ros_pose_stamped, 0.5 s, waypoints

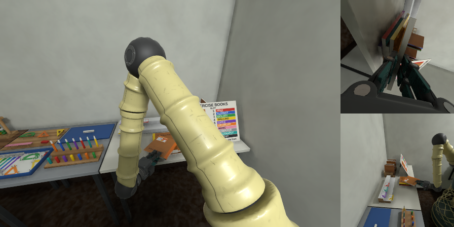R 605 -216 71, 57 -80 -19, 11 -16 98, 12. Base. Head -29 28. Camera 130 -45 607, 77 -43 -47, -48 -88 0
pose: {position: {x: 0.6051, y: -0.2160, z: 0.0711}, orientation: {x: 0.736, y: 0.234, z: 0.192, w: 0.606}}
gripper: {position: 0.0118}
base: {forward: 0.0000, left: 0.0000, turn_left: 0.000}
head: {pan: -0.505, tilt: 0.490}

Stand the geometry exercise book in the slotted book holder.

pose: {position: {x: 0.6103, y: -0.2200, z: 0.0944}, orientation: {x: 0.740, y: 0.235, z: 0.190, w: 0.600}}
gripper: {position: 0.0000}
base: {forward: -0.0003, left: 0.0001, turn_left: 0.000}
